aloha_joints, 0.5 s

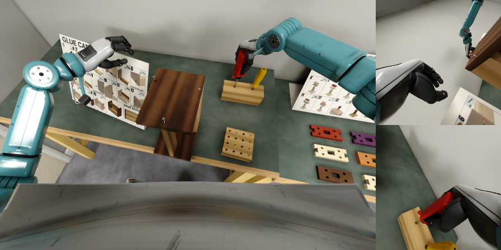R joints 68 34 -76 66 60 -47 20, 627 -222 998, 0 0 -100, 96 29 0, 36, tips 16 19 124, 20 70 125, 4 70 126. L joints 16 31 -5 103 89 -42 -64, 534 196 1120, 63 -42 -65, -32 62 -72, 21, tips 15 -29 124, 21 -64 126, 4 -65 125. Torso joints 442. Base. Head 0 62. Camera 95 0 1479, 47 0 -88, 0 -100 0
[0.273, 0.547, -0.095, 1.806, 1.550, -0.731, -1.121, 0.22, 0.015, -0.029, 0.124, 0.021, -0.064, 0.126, 0.004, -0.065, 0.125, 1.195, 0.587, -1.325, 1.153, 1.041, -0.816, 0.342, 0.37, 0.016, 0.019, 0.124, 0.020, 0.070, 0.125, 0.004, 0.070, 0.126, 0.442, 0.000, 0.000, 0.000, 0.000, 1.084]

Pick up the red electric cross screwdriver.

[0.272, 0.547, -0.094, 1.807, 1.549, -0.731, -1.121, 0.22, 0.015, -0.028, 0.125, 0.021, -0.064, 0.126, 0.004, -0.065, 0.125, 1.272, 0.623, -1.306, 1.228, 1.080, -0.923, 0.352, 0.21, 0.018, 0.054, 0.113, 0.020, 0.044, 0.116, 0.005, 0.055, 0.120, 0.442, 0.000, 0.000, 0.000, 0.001, 1.083]
